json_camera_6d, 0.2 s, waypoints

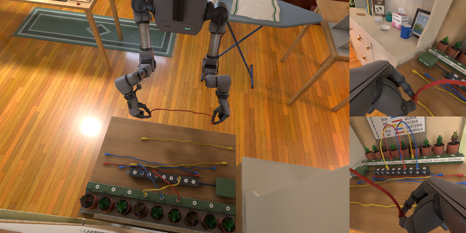R -149 -10 1157, 66 34 66, -20 94 -28, 0, tips 16 35 124, 21 55 125, 5 45 63, -12 42 56, -28 40 51. L 224 28 1145, -57 71 41, -76 -65 9, 0, tips 14 -35 124, 21 -54 125, 5 -45 63, -12 -43 56, -28 -41 51. Base. Camera 1158, 3 -48 -87
{"right": {"position": [-0.149, -0.010, 1.157], "rotation": [0.719, -0.052, -0.693, -0.203, 0.938, -0.281], "gripper": 0.000, "thumb": [0.016, 0.035, 0.124], "index": [0.021, 0.055, 0.125], "middle": [0.005, 0.045, 0.063], "ring": [-0.012, 0.042, 0.056], "little": [-0.028, 0.040, 0.051]}, "left": {"position": [0.224, 0.028, 1.145], "rotation": [-0.330, 0.264, -0.906, -0.756, -0.649, 0.087], "gripper": 0.000, "thumb": [0.014, -0.035, 0.124], "index": [0.021, -0.054, 0.125], "middle": [0.005, -0.045, 0.063], "ring": [-0.012, -0.043, 0.056], "little": [-0.028, -0.041, 0.051]}, "base": [0.000, 0.000, 0.000]}

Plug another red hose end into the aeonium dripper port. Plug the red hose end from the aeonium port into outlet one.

{"right": {"position": [-0.149, -0.008, 1.156], "rotation": [0.719, -0.054, -0.693, -0.203, 0.938, -0.283], "gripper": 0.000, "thumb": [0.022, 0.057, 0.115], "index": [0.019, 0.035, 0.115], "middle": [0.005, 0.045, 0.063], "ring": [-0.012, 0.043, 0.056], "little": [-0.027, 0.040, 0.051]}, "left": {"position": [0.224, 0.029, 1.143], "rotation": [-0.330, 0.263, -0.907, -0.756, -0.649, 0.087], "gripper": 0.000, "thumb": [0.021, -0.058, 0.116], "index": [0.019, -0.033, 0.114], "middle": [0.005, -0.046, 0.063], "ring": [-0.012, -0.043, 0.056], "little": [-0.028, -0.041, 0.051]}, "base": [0.019, 0.001, 0.000]}
